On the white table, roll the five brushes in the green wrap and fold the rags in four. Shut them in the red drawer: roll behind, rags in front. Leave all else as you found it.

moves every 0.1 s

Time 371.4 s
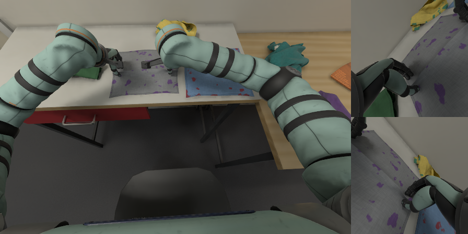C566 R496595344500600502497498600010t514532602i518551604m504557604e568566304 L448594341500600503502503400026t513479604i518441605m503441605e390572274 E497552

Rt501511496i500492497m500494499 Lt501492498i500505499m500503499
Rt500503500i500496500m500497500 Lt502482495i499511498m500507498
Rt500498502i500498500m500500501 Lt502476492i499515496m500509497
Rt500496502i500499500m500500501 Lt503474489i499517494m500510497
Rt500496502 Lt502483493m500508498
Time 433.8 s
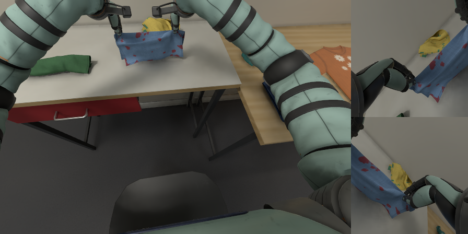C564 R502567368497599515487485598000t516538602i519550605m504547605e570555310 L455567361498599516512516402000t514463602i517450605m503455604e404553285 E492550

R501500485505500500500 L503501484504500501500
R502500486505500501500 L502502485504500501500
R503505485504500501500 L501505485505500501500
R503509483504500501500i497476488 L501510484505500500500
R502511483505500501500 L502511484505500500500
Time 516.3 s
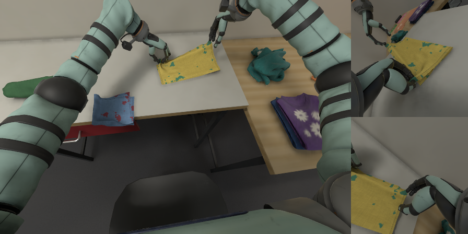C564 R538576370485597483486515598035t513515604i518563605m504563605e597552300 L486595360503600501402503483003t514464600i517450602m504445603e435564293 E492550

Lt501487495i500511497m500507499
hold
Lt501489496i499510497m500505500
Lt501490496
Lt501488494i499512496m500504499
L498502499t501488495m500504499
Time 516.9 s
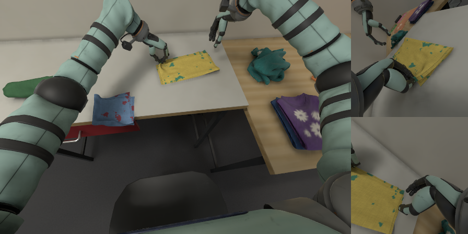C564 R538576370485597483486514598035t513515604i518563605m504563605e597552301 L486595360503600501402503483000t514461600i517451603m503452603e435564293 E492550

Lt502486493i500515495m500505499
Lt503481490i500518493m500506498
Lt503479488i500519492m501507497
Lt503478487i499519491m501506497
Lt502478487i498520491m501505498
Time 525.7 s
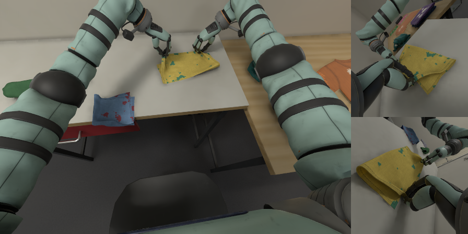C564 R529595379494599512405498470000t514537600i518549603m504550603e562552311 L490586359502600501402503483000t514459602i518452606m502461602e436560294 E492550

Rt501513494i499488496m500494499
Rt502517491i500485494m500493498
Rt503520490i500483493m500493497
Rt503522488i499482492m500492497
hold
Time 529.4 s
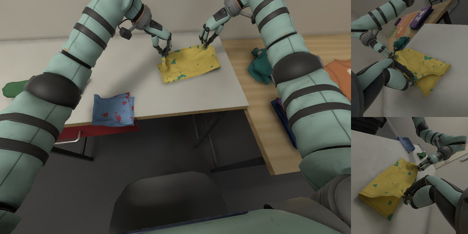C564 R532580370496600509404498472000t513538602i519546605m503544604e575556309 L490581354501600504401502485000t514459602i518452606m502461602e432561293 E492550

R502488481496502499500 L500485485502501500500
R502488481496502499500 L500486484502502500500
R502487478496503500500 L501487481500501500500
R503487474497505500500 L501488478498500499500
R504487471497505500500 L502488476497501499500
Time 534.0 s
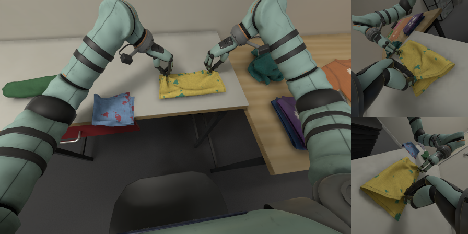C564 R536589346498600499401498486000t513539602i519546605m506545605e598570295 L492590339503600501401503487000t514459602i518452606m502461602e424573287 E492550

hold
hold
hold
R500501500 L498501499
R500504501 L497504499
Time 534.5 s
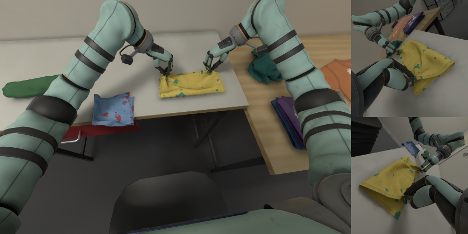C564 R536590347498600499401498486000t513539602i519546605m506545605e597570295 L491590339502600501401503487000t514459602i518452606m502461602e424574287 E492550

R500505501 L496505500
R501504500 L496504499
R503501500t503518490i497484492m498493495 L496501499t502483490i499519491m501501499
R503499500t501503499i498495498m498499499 L496499499t500497499i500509497m501496502
R503498499t500487502i499507500m498509500 L496498499t499514503i500496500m500488503
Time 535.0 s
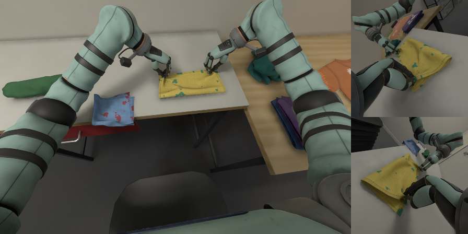C564 R537592348498600499401498486000t513538602i520546605m504544604e597571295 L490593339503600501401503487000t514460602i517451606m503460602e423575286 E492550

R504498499t500490503i498504501m499506502 L495497499t498511503i500500499m500491503
R504497499t501484502i498509500m499511501 L495497498t498518502i500495499m501486502
R503497499t500487501i499510500m500509500 L496497498t499514501i500491500m501488501
Rt500491500i500508500 Lt500509500m500491500
Rt500499500i500501500m500501500 Lt500501500i500498500m500499500
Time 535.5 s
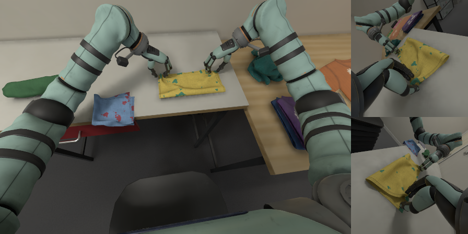C564 R539592348498600499401498486024t513521604i517558605m504557605e598571294 L488592339502600501401503487024t513479605i518443605m504442605e422575286 E492550

R500494500t500498500i500502500m500502500 L498494499t500502500i500497500m500498500
R500489500i500502500m500503500 L498489500m500499500
R499487500t500497500 L498487501t500503500i500496500m500497500
R500488500 L498488501i500498500
R500492500 L498492500
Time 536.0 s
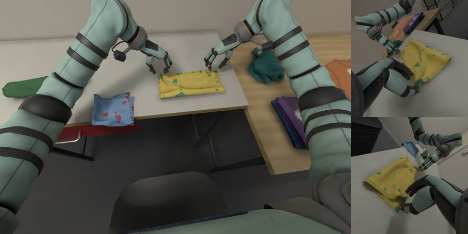C564 R539588349498600500401498486029t513519604i517560605m504560605e598568295 L487588340503600501401503487029t512481604i518440605m503440605e422572287 E492550

hold
hold
hold
R504501498 L494502496
R508504499 L490506493e496510494
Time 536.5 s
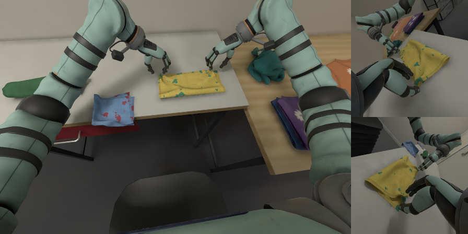C564 R540588349498600499401498486029t513518604i517560605m504561605e599568295 L485588339502600501401503487030t512481604i518440605m503439605e420572287 E492550

R506505499 L492507494
R502505499 L496507497
R500506500 L498506499
R500507500 L498506499
R501507500 L498506499
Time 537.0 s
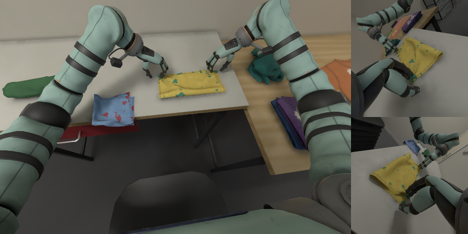C564 R542593349498600499401498486029t513518604i517560605m504561605e599570294 L484593339503600501401503487030t512481604i518440605m503439605e419576285 E492550

R501505500 L497504499
R503502500 L496502499
R505499500 L495500499
R505498500 L494499499
R505498501 L493499499
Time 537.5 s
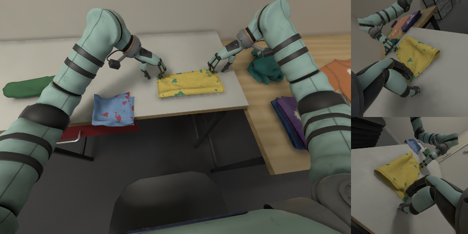C564 R544594350498600499401498486030t513518604i517560605m504561605e599571293 L481594339503600501401503487030t512481604i518439605m503439605e418577284 E492550

R504498501 L493499499
R504498501 L492499499
R504498500 L492499499
R504498500 L493498498
R503492500 L495492498
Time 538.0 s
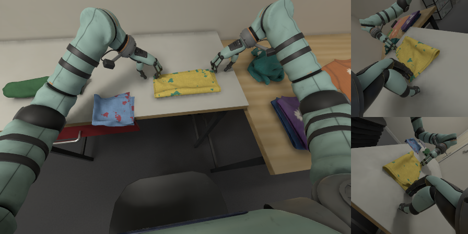C564 R547594351498600499401498486029t513518604i517560605m504561605e600570293 L478593339503600501401503487030t512481604i518439605m503439605e416577283 E492550

R501484499 L497485498
R501481499 L498482498
R501483500 L498484498
R500489500 L498490498
L499495499
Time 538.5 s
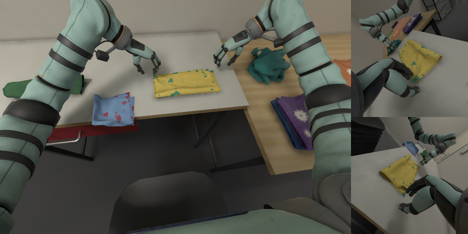C564 R547587352498600499401498486029t513518604i517560605m504561605e601565294 L477587338502600501401503487030t512481604i518439605m503439605e414573284 E492550

L499498499
hold
R498498496t500497500i500503500m500503500 L501498499t500503500i500498500m500498500
R489496486i500504500e499506498 L511496500t500504500i500497500m500497500
R479493475i500503500e501508496 L523494502t500503500i500498500m500498500
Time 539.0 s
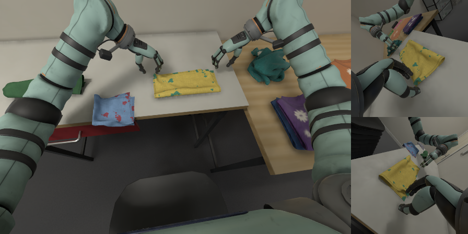C564 R544586348498600500401498486034t513516604i518563605m504563605e601566294 L481586339502600501401503487034t512484604i518437605m503437605e416572285 E492550

R476492470t500495500i500505500m500505500 L528493502t500505500i500495500m500495500
R476492469t500497500i500502500m500502500 L528494501t500502500i500498500m500498500
R476492470t500493500i500506500m500506500 L528493500t500507500i500493500m500493500
R475493472t500498500i500502500m500502500 L527493500t500502500i500498500m500498500
R472498479t500495500i500504500m500505500 L524498500t500505500i500495500m500495500
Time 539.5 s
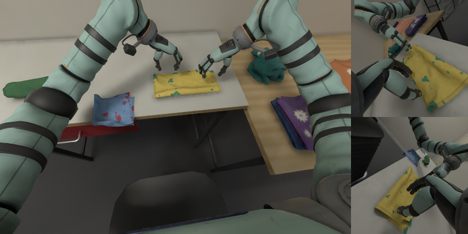C564 R531583333499600500401499486045t513511604i518568605m503568605e603568291 L496584340502600500401502487045t512489604i518432605m503432605e427569290 E492550

R470503487t500498500i500502500m500502500 L521503501t501502500i500499500m500499500
R469505491t500497500i500503500m500503500 L520505502t501503500i500497500m500497500
R469505491 L520504501
R469505490e479512508 L521503501t500502500
R472505490 L519503502
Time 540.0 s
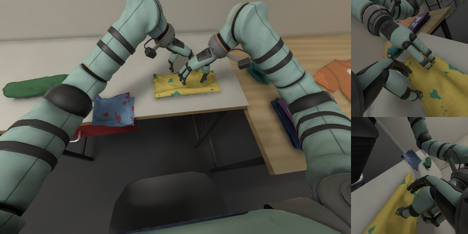C564 R514587328498600499401498486051t512508604i518571605m503571605e595572296 L508587342502600500401502487051t513492605i518429605m503429605e437568291 E492550

R482502494 L511501501
hold
R499499499 L499498498
hold
hold
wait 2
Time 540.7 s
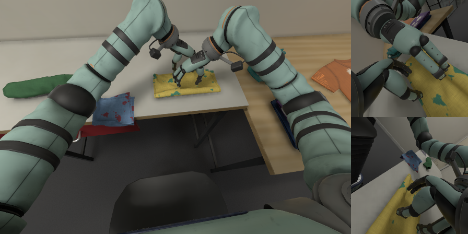C564 R512587327498600499401498486051t512508604i518571605m503572605e592574297 L510587342502600501401503487052t513493605i518429605m503429605e439568292 E492550

L499498500
hold
hold
hold
R500503498 L500504498
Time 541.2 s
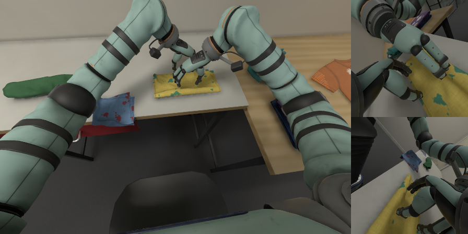C564 R512588327498600499401498486051t512508604i518571605m503572605e592574297 L510587342502600501401503487052t513493605i518429605m503429605e439568292 E492550

R500509498 L500509499
R499511498 L500511499
R499510498 L499510499e504509497
R499507498 L499507499
R499504499 L499504499
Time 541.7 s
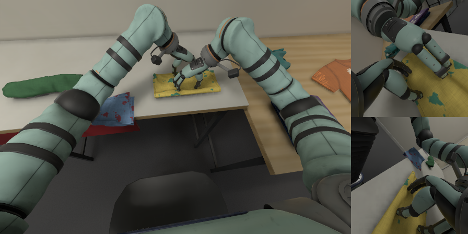C564 R512593326498600499401498486051t512508604i518571605m503572605e592577294 L510593342503600501401503487052t513493605i518429605m503429605e440571290 E492550

R499502499 L499502498
R500502498 L499502499
R500502498 L499502499
R500502499 L499503498
hold
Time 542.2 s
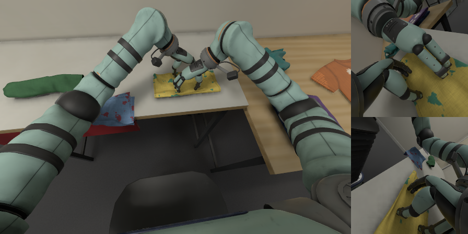C564 R512595327498600500401498486051t512508604i518571605m503572605e592578294 L510594343502600501401503487052t512493604i518429605m503429605e440572291 E492550

Rt501499500 L499503499
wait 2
Rt501503500i500499500m500499500 Lt501496500i500502500m500501500
Rt501510500i500495500m500497500 Lt501488500i500507500m500504500
Rt501516499i500491500m500495500 Lt502481498i499512499m500506499
Rt501517498i500490499m500495499 Lt502480497i499512498m500507499
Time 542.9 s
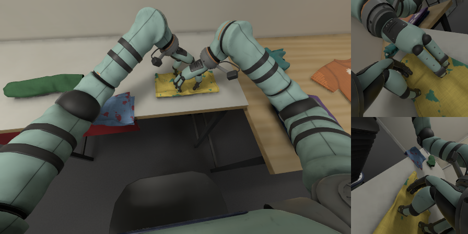C564 R512595327499600500401499486038t513516604i518566605m503568605e592578295 L510594343502600501401502487036t512483604i517437605m503433605e440572291 E492550

Rt502520496i500487498m500492499 Lt502479496i500512498m500509499
Rt501511498i500492498m500493499 Lt501490498i500507499
Rt500503500i500496499m500495500 Lt500499501i500503501
Rt499497502i500499501m500497501 Lt500504502i500500501m500503501
Rt499495502i500501501m500499501 Lt500505502
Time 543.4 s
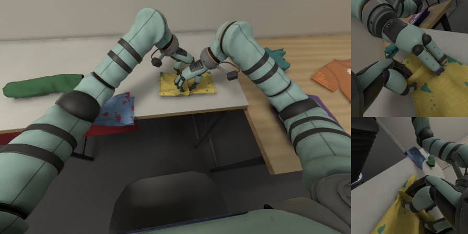C564 R512595327498600499401498486018t513528602i518557604m504560604e592579294 L510594343503600501401503487016t513472602i517445604m503441604e440572290 E492550

Ri500502501 Lt500505501i500498500m500501501
Rt500493501i500504500m500502500 Lt499508502i500495501m500498501
Rt500489502i500506501m500504501 Lt499512502i500492501m500495501
Rt500488502i500506501m500504501 Lt499512502i500492501m500494501
Rt500488501m500503500 Lt500513501i500493500m500494501
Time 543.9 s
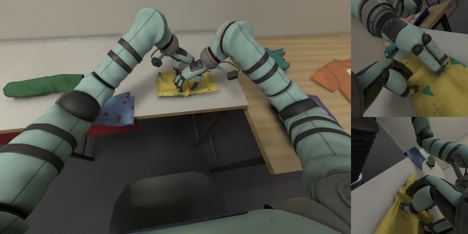C564 R512595327498600500401498486031t513520604i518563605m503563605e592578294 L510594343503600501401503487029t512479604i517438605m503437605e440572291 E492550

Rt500490501m500502500 Lt500512501i501494500
Rt500491500m500501500 Lt500512501m500497501
Rt500492500 Li500500501m500497501
Rt500502500i500498500m500499500 Lt501500500i500501500m500499500
Rt500510499i500494499m500498499 Lt501490499i499505500m500502500
